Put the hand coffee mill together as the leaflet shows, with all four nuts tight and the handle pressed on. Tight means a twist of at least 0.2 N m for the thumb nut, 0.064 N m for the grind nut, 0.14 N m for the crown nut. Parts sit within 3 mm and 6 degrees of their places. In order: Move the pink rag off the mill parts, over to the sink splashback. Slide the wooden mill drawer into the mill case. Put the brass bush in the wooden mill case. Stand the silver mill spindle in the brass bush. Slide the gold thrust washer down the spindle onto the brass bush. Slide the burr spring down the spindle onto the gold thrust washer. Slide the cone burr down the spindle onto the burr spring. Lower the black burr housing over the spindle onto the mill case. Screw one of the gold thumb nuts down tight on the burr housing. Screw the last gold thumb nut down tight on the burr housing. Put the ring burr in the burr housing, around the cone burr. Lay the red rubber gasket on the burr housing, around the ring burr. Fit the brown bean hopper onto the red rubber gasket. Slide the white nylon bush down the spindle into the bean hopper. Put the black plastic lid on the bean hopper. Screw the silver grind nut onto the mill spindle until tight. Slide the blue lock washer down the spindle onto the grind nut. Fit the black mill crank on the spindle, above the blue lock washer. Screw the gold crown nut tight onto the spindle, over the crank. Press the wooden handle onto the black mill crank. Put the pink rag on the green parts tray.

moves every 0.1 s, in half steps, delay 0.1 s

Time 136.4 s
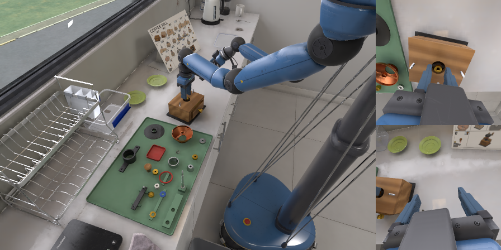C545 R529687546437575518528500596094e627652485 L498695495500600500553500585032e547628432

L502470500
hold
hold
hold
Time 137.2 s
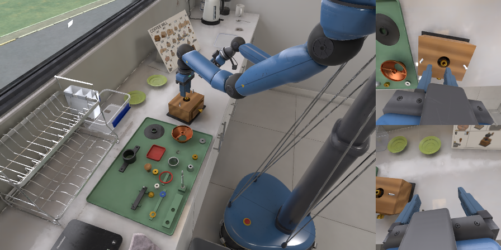C545 R529687546437575518528500596094e627652485 L497689489500600500556500583032e548631428

L474490414500516500500
L474490412498516500500
L479492411498514500500
L481492411500514500500
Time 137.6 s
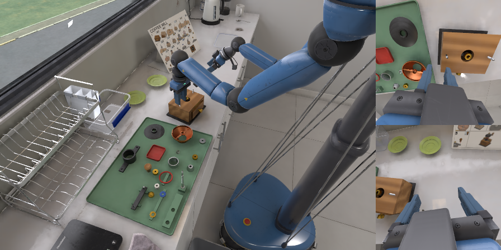C545 R529687545437575518527500596094e627652485 L491687467500600501567499575032e549640414

L485496411500516500500
L487500412498516502504
L491504410498514502500
L493508410500514500500
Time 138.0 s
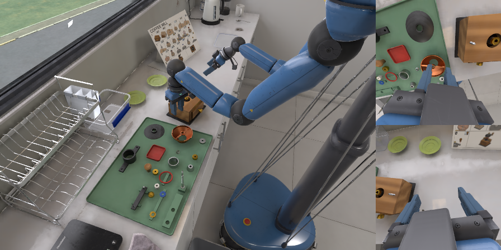C545 R529687545437575518527500596094e627652485 L488687448499600501575500566032e553646404

L493510410500514500500
L495510411498514500500
L496510413498514500500
L498512415500514500500
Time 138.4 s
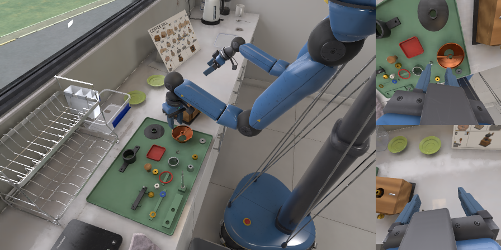C545 R529687545437575518527500596094e627652485 L487689431500600501581500559036e556648397

L496514413500514500500
L495514409498514500500
L497512409498512500500
L499510409498512500500
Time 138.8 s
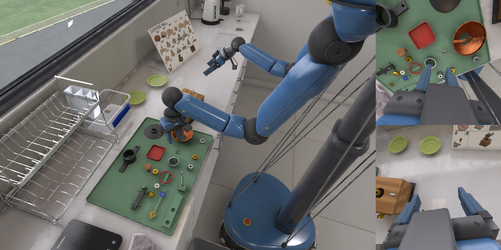C545 R529687545437575518528500596094e627652485 L486692409500600501587499549036e561651388

L502512414500512500500
L507514422500510502500
L512516435
L513514445498502500500
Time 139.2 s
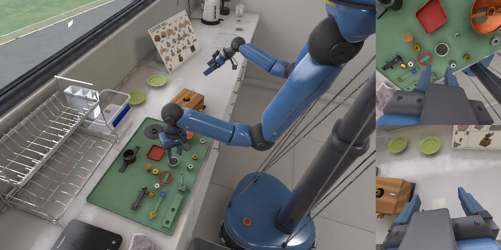C545 R529687545437575518527500596094e627652485 L487695393500600501590500543036e564652384

L514514449
L518516452
L519516456
L519514458
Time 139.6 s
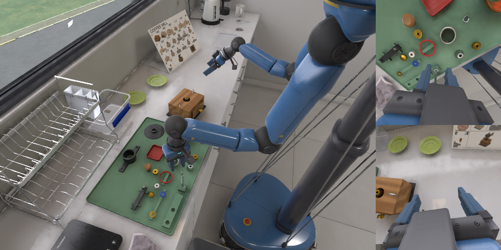C545 R529687545437575518528500596094e627652485 L491698382500600501591500542036e569653381

L517508460
L516504464
L513502473
L508502481
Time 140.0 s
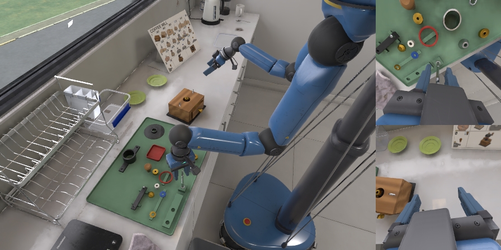C545 R529687545437575518528500596094e627652485 L494700374500600501591500542036e573654380

L505500489
hold
L500500500
hold
L500500500500500500492
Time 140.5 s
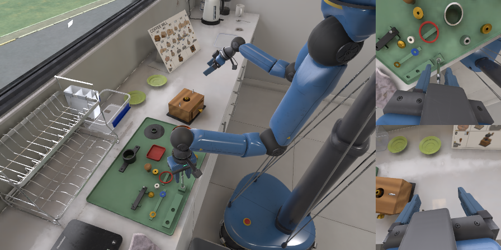C545 R529687545437575518528500596094e627652485 L495700372500600501591500542036e574654379

L502504502
L502508502500500500484
L502508500
L502508500
hold
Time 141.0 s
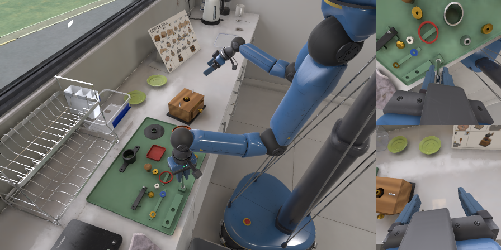C545 R529687545437575518528500596094e627652485 L495701372500600501591500542020e574654380

hold
hold
L500500500500500500480
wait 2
L500498500
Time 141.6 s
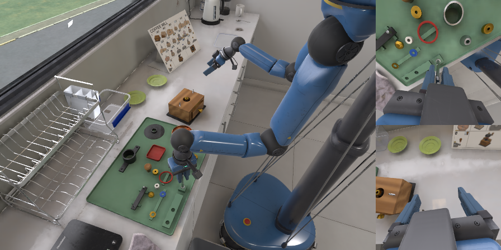C545 R529687545437575518528500596094e627652485 L495702372500600501591500542020e574654380

hold
hold
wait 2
L500494500
L500488500
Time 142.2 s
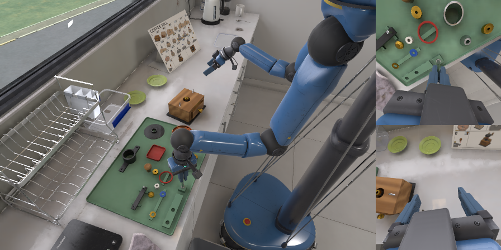C545 R529687545437575518528500596094e627652485 L495702372500600501591500542007e574654380

L500480500
L500476500
L500472500
L498472502
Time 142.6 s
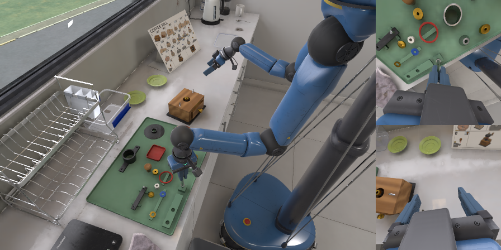C545 R529687545437575518528500596094e627652485 L495698372500600501591500542007e574654380

L484474512
L471474523
L460478531
L453482537
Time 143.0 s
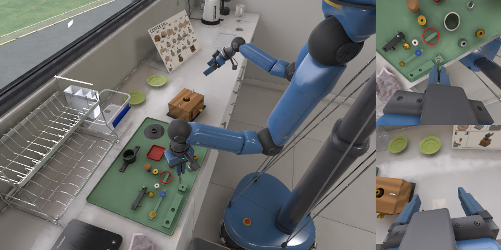C545 R529687545437575518528500596094e627652485 L492692375500600500591500542007e569653380

L453484541
L456482545
L459480555500498502500
L464478566500494502500
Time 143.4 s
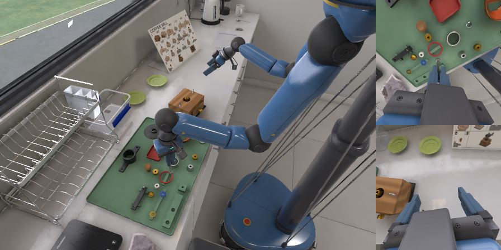C545 R529687545437575518528500596094e627652485 L481688385500600500590500543007e557650382

L471478577500492500500
L476480584500492500500
L481480588502492500500
L483480589502490500500
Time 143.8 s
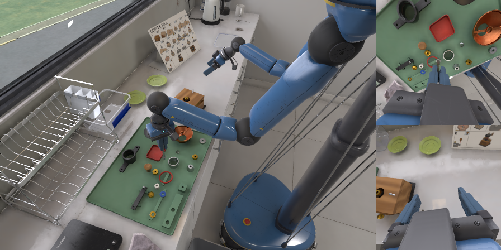C545 R529687545437575518528500596094e627652485 L474684402500600500588500548007e549647389

L485482589500490500500
L485482589500490500500
L489484589502490500500
L495484588502490500500
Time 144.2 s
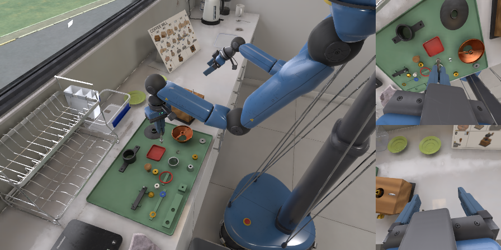C545 R529687545437575518528500596094e627652485 L471681420500600499584500553007e544643395

L503484589502488500500
L511484590500488500500
L520486587500488500500
L528486586502486500500
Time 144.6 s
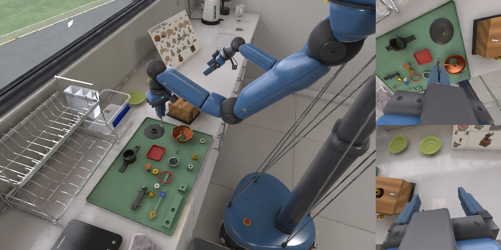C545 R529687545437575518528500596094e627652485 L472677442500600500579500562007e540638407

L536488583502486500500
L540488581500486500500
L545490578500484500500
L545488576502484500500
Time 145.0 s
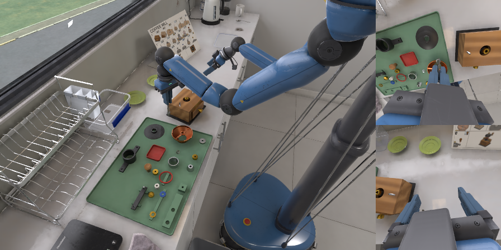C545 R529687545437575518528500596094e627652485 L479675458500600500573500569007e542637413

L545488576502486500500
L543490578500486500500
L545492578500486500500
L547492580500486500500
